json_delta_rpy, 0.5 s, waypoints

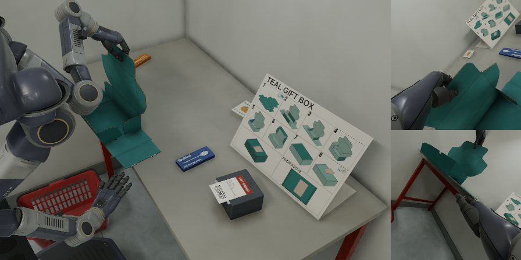R 222 -92 715, 42 28 -87, 72 48 50, 30, tips 56 104 74, 27 144 97, 5 153 102, -18 145 98, -40 123 85. L 468 207 1063, 9 -2 -100, -93 36 -9, 0, tips 17 -62 119, 21 -75 126, 4 -68 127, -12 -66 121, -27 -87 110. Base. Camera -60 -914 1774, 47 59 -66, 78 -62 0

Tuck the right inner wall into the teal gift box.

{"right": {"position": {"x": 22.6, "y": 16.9, "z": 0.4}, "thumb": {"thumb_x": 0.8, "thumb_y": 0.4, "thumb_z": 0.1}, "index": {"index_x": 0.1, "index_y": 0.0, "index_z": -0.6}, "middle": {"middle_x": -0.2, "middle_y": -0.7, "middle_z": 0.7}, "ring": {"ring_x": 0.3, "ring_y": 0.6, "ring_z": -0.8}, "little": {"little_x": 0.1, "little_y": 0.0, "little_z": -0.4}}, "left": {"position": {"x": -1.0, "y": 0.7, "z": -5.2}, "rotation": {"roll": 0.3, "pitch": 1.0, "yaw": 0.3}, "thumb": {"thumb_x": -2.2, "thumb_y": -20.1, "thumb_z": -13.8}, "index": {"index_x": 0.3, "index_y": 6.7, "index_z": -0.6}, "middle": {"middle_x": 0.8, "middle_y": 29.9, "middle_z": -16.2}, "ring": {"ring_x": 0.0, "ring_y": 2.0, "ring_z": -1.0}, "little": {"little_x": -0.1, "little_y": -1.9, "little_z": -0.5}}, "base": {"forward": 0.1, "left": 0.0, "turn_left": 0.0}}
